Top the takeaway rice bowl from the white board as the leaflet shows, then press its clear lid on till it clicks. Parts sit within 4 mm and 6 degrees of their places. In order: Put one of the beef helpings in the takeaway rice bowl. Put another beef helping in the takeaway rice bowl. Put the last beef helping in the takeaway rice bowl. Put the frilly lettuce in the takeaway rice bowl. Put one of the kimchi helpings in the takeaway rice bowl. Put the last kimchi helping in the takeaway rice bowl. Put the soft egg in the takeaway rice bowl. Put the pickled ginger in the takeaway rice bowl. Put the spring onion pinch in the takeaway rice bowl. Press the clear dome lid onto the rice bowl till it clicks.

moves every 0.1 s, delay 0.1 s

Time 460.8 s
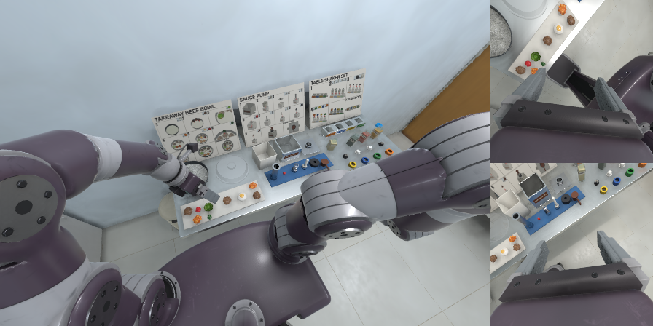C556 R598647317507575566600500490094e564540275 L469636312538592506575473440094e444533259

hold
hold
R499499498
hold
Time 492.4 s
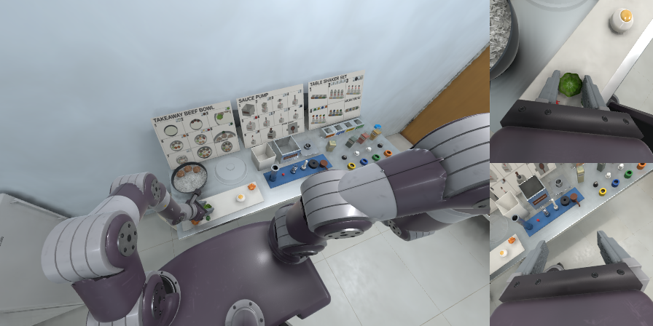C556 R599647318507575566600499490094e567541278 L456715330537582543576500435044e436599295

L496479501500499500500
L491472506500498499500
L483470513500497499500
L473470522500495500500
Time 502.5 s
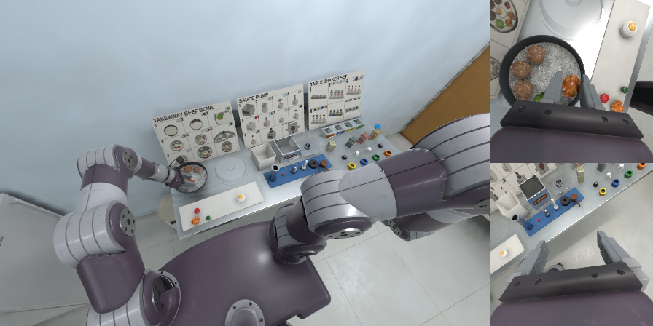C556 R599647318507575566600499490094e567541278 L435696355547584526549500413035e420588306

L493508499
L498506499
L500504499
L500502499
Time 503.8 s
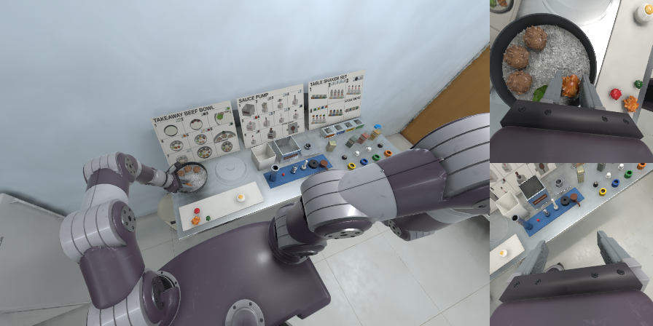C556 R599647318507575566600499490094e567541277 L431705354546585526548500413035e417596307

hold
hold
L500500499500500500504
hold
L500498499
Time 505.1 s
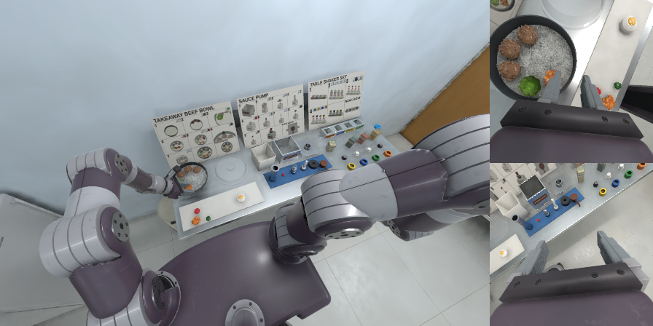C556 R599647318507575566600499490094e567541278 L436697341542584534563500422039e421583299

L512506461500485499500
L512508462500485500500
L510510464500486500500
L508511469500488500500
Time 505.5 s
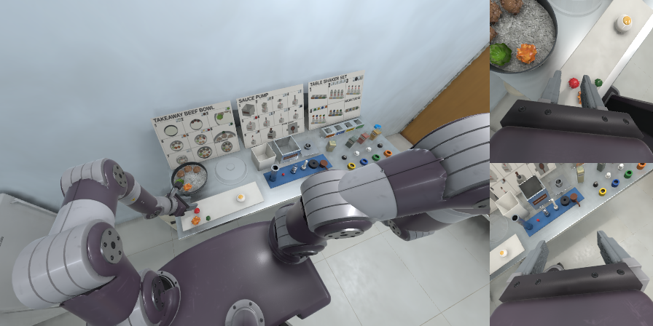C556 R599647318507575566600499490094e567541278 L441700325533584543579500439039e426584290

L505512477500492500500
L504513486
L502511493
L500508497
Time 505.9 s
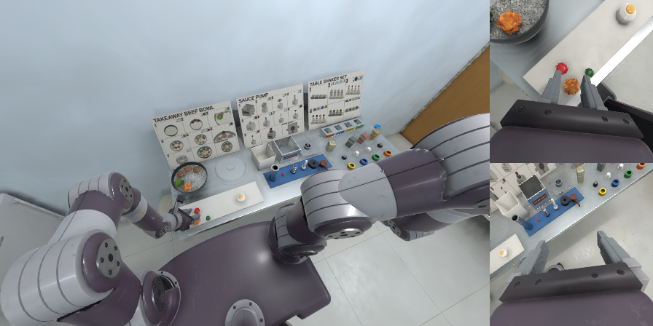C556 R599647318507575566600499490094e567541278 L444705317529584546584501446039e427587287

L499506499
L500504499
hold
hold
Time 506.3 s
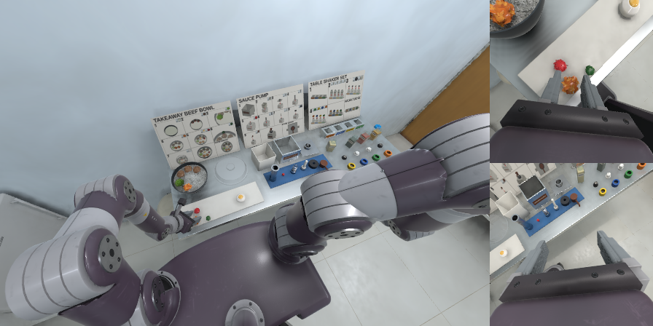C556 R599647318507575566600499490094e567541278 L444708316529584546584500446039e427590288

L499500500
hold
L499500500500500499507
hold
hold
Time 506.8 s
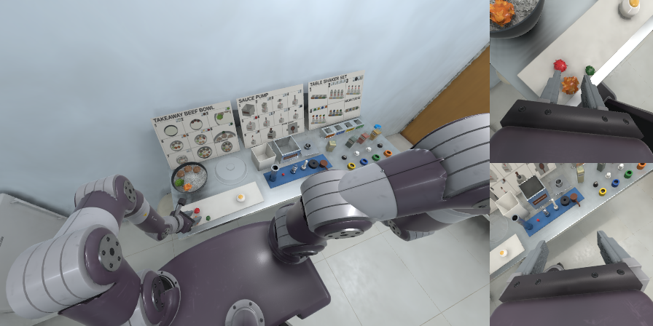C556 R599647318507575566600499490094e567541278 L444708316529584546584500446046e427591288

hold
L500500499
L500505499
L500510499500499500500
L500513499
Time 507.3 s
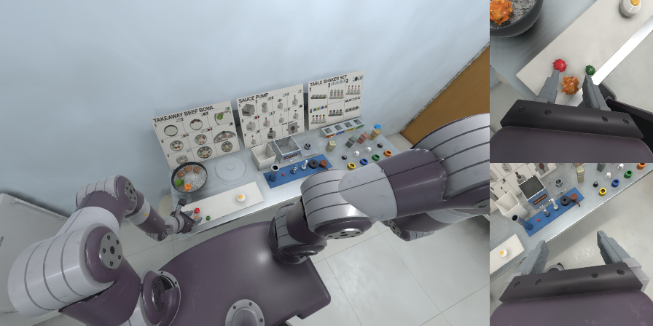C556 R599647318507575566600499490094e567541278 L444710316529584546585500447046e427593288

L499512499
L499509500
L500506499
L500503499
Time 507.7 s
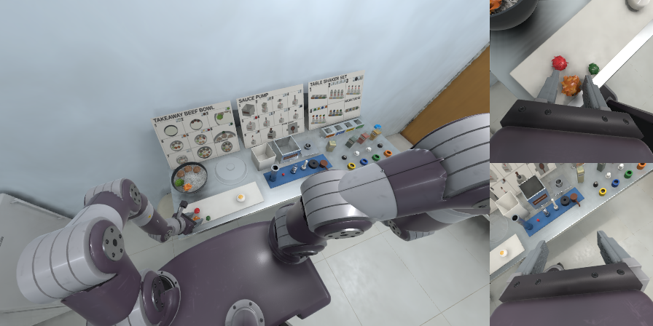C556 R599647318507575566600499490094e567541278 L444715316529584546585500447046e427597289

hold
hold
hold
L499500499500500500497
L499500499500500500496
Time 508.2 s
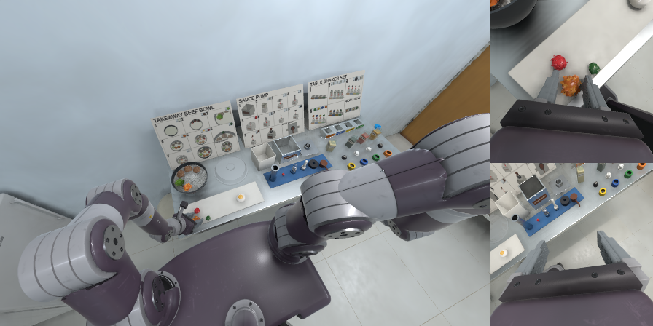C556 R599647318507575566600499490094e567541278 L444715316529584546585500447046e427598289

L500500500500500500497
hold
L499499500500500500497
L499499499
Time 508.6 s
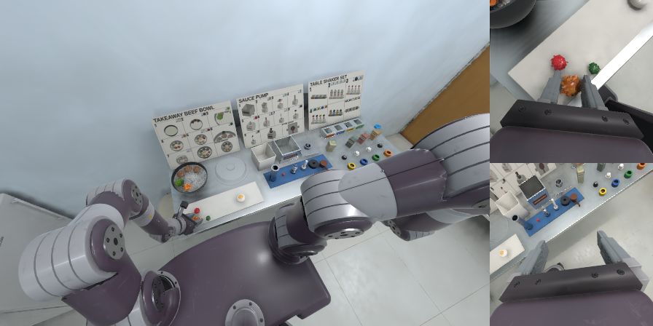C556 R599647318507575566600499490094e567541278 L444715316529584546585500447040e427598289

L500500499500500500497
hold
hold
L499500500
L500496500
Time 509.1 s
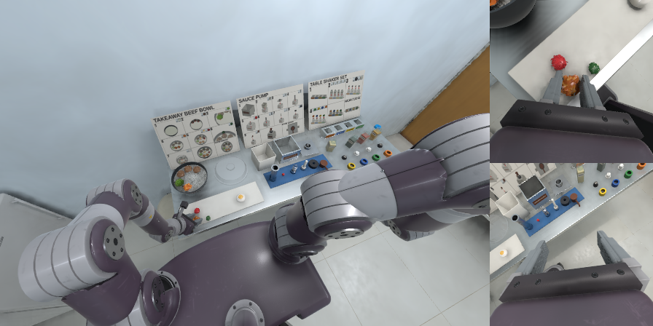C556 R599647318507575566600499490094e567541278 L444715316529584546585500447035e427598289

L500488500
L500480504
L498475511500498500500
L497475522500495500500
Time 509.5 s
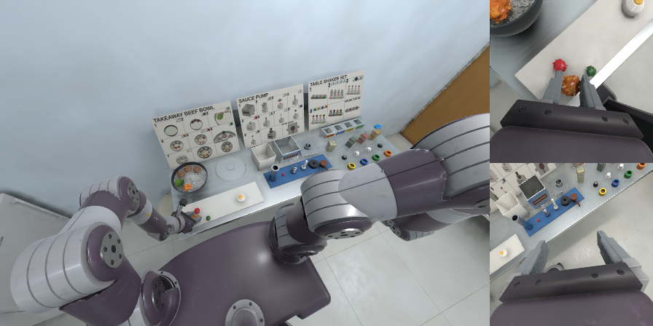C556 R599647318507575566600499490094e567541278 L444709317528584546585500447035e428593288

L495477534500492500500
L494480542500490500500
L493482544500488500500
L493485544501488500500
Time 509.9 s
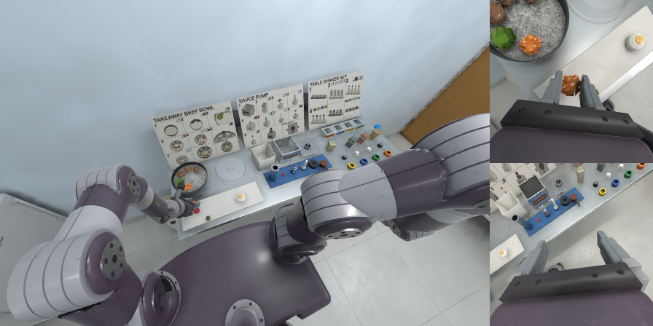C556 R599647318507575566600499490094e567541278 L442700332522584549591500459035e432584290

L494490545501489500500
L495495543500490500500
L494497540500491500500
L494501532501493500500
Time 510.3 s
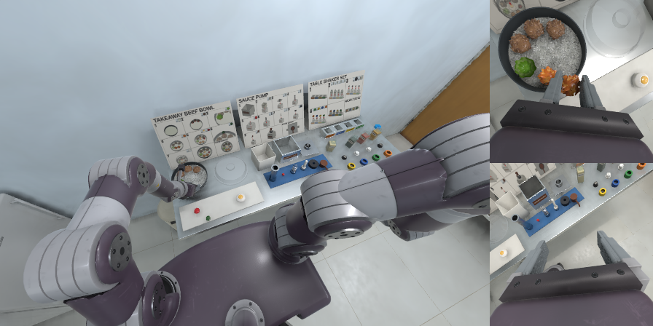C556 R599647318507575566600499490094e567541278 L440696351514584552597500474035e435583296

L496505522
L498507512
L499506504
L499505499
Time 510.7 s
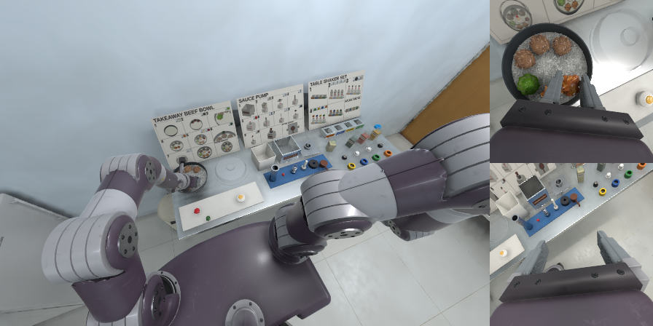C556 R599647318507575566600499490094e567541277 L439699360512584553598500479035e436587300

L500504498
hold
hold
L499500499
hold
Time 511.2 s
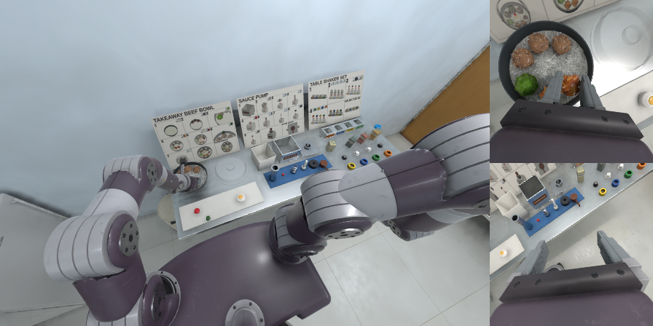C556 R599647318507575566600499490094e567541278 L439700360512584553598500479035e436589301

hold
L499506499
L498512499
L498512498
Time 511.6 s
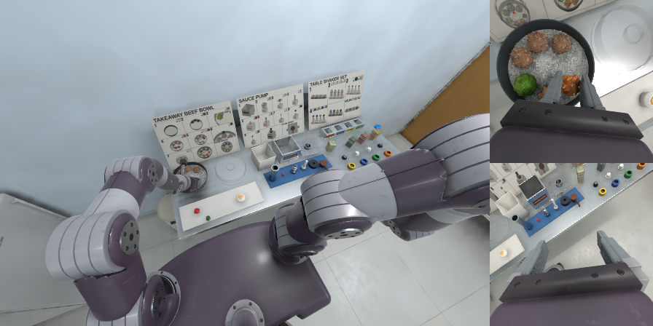C556 R599647318507575566600499490094e567541278 L439703360512584553598500479035e436591301

L499508499
L499504499
L499501499
hold
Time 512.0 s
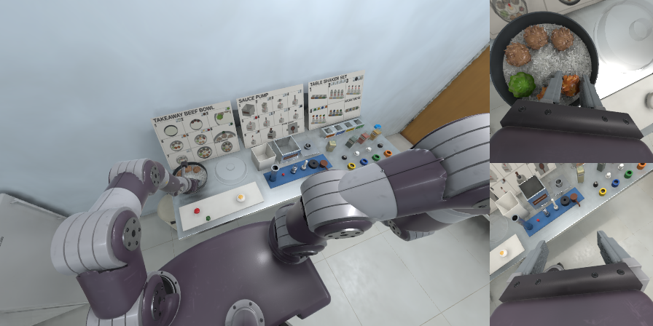C556 R599647318507575566600499490094e567541278 L439705360512584553598500479035e436593301

hold
L500499499500500500504
hold
L499498499
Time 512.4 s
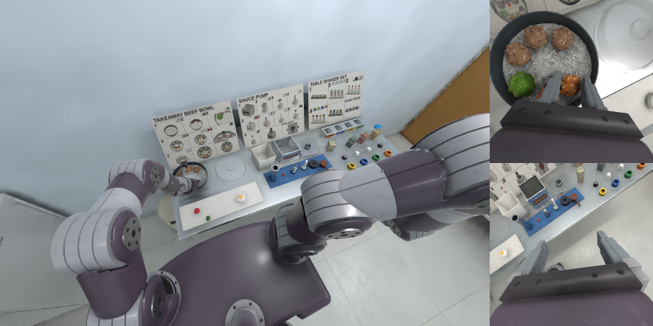C556 R599647318507575566600499490094e567541278 L439705360511584553598500479039e436593301

L499491499
L501484499
L514481496500502500500
L529482492500505499500
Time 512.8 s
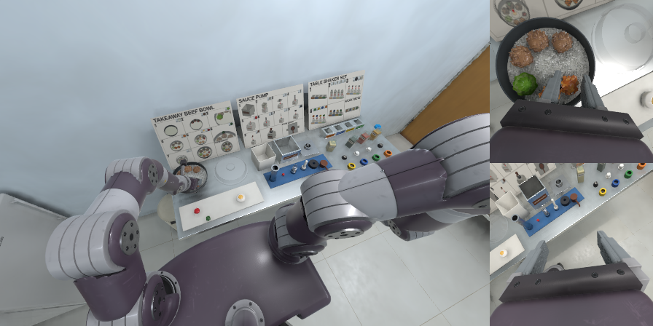C556 R599647318507575566600499490094e567541277 L441700359512584553597500478039e438588300

L543489489501510499500
L552496487502514499500
L556500486503516498500
L556501485503516498500
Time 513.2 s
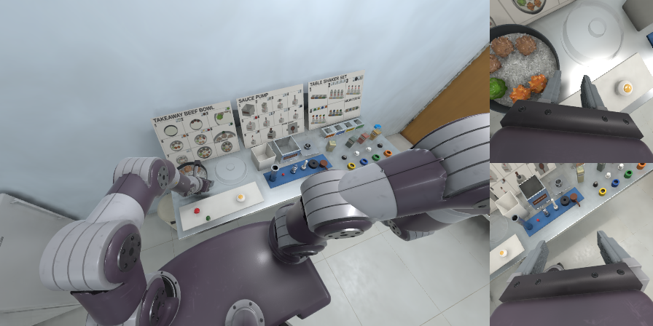C556 R599647318507575566600499490094e566541278 L459697355520583553593500463039e445586298

L556503485502516498500
L557505485502516498500e527507501
L554506484502515498500e526508501
L548507485502513498500
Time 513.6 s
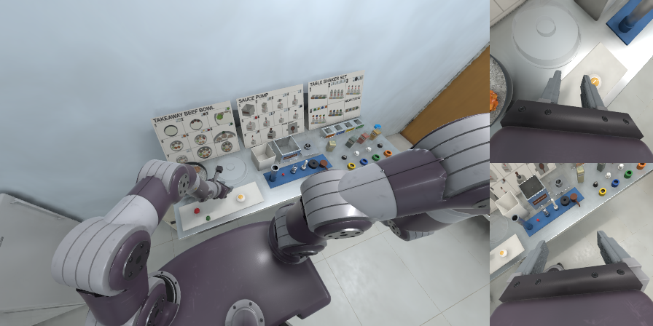C556 R599647318507575566600499490094e566541278 L486699348535580548581500441039e459588296

L535510489502509498500
L522512492
L510511496
L502508499
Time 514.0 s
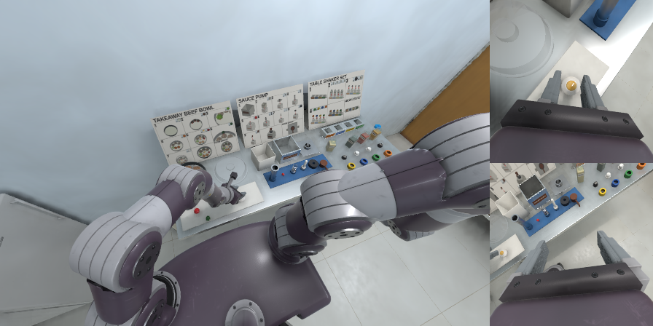C556 R599647318507575566600499490094e566541278 L497704345539579547576501435039e465593296

L499505500
L499503500
hold
hold
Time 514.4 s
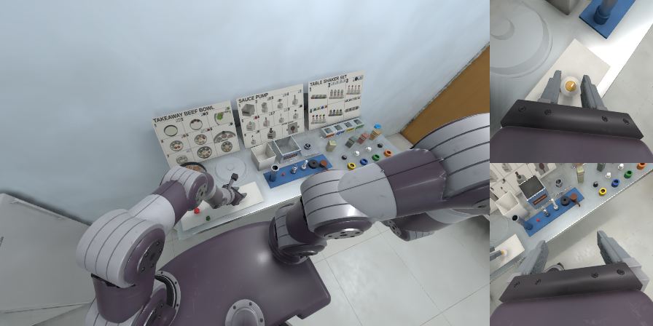C556 R599647318507575566600499490094e566541278 L497706345540579547576500435039e465595296

hold
L499500500500500500520
hold
hold
hold
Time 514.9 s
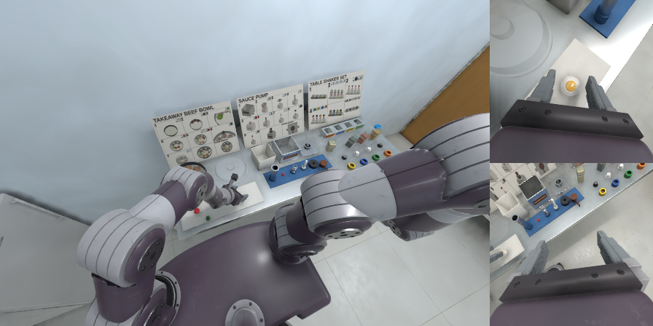C556 R599647318507575566600499490094e566541278 L497706345540579547576500435059e465595296

L500502499
L501509498
L501514498
L500517498
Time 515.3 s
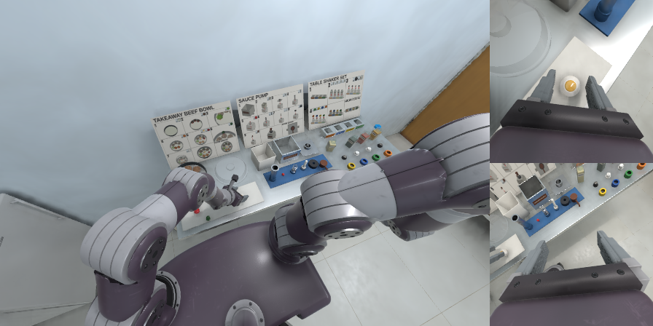C556 R599647318507575566600499490094e566541278 L497710345540579547576500435059e466598297

L499515498
L499511498
L499506499
hold
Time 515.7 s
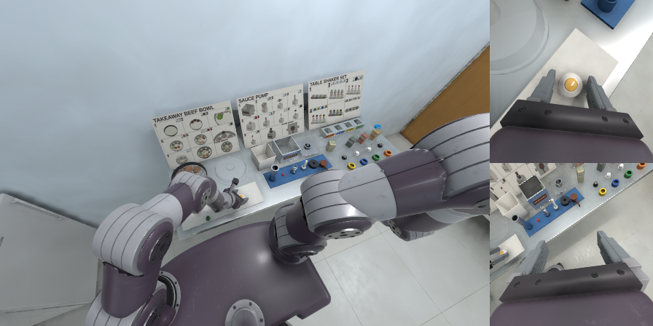C556 R599647318507575566600499490094e566541277 L497715344540579547576500435059e466603297

hold
hold
L500500499500500500497
L500500499500500500496
hold
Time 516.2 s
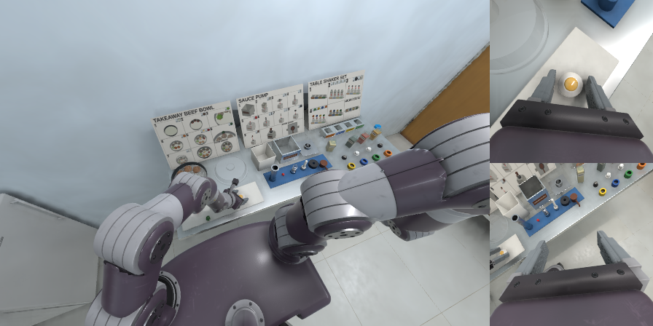C556 R599647318507575566600499490094e566541278 L497715344540579547576500435056e466604297

L499499500500500500497
hold
L499499500500500500497
hold
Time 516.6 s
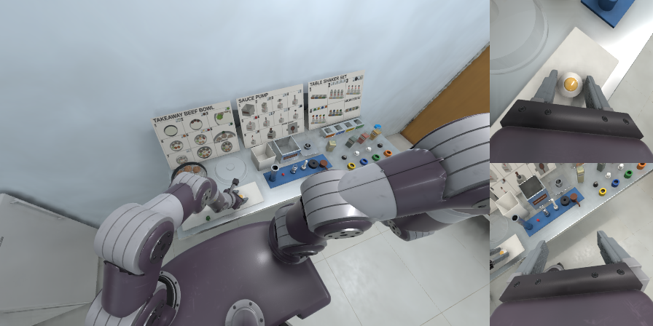C556 R599647318507575566600499490094e566541278 L497715344540579547576500435052e466604297

L499499499500500499497
hold
hold
L499495500
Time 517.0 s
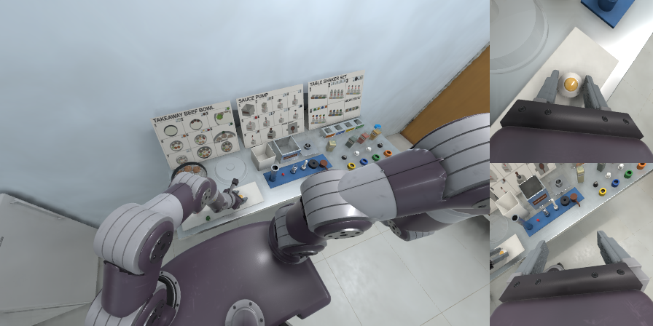C556 R599647318507575566600499490094e566541278 L497715344540579547576500435048e466603297

L500488500
L495481501
L486477503
L473477508
